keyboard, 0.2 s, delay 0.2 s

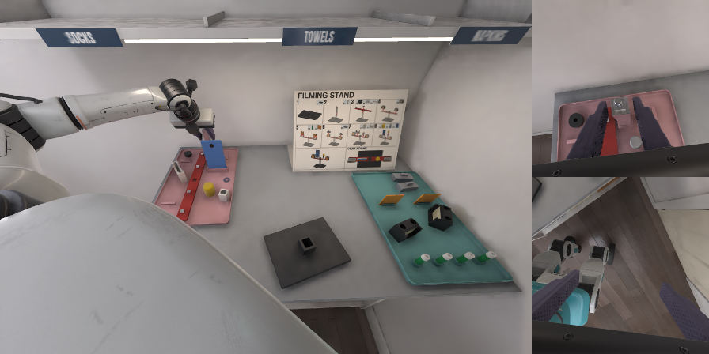R 337 250 -78, -11 99 -13, 80 0 -60, 128. L -238 388 618, -2 82 57, 100 0 3, 40. Base. Head 38 45. Camera 1359, 0 71 71, 100 0 0

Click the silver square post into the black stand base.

L> f1 w1
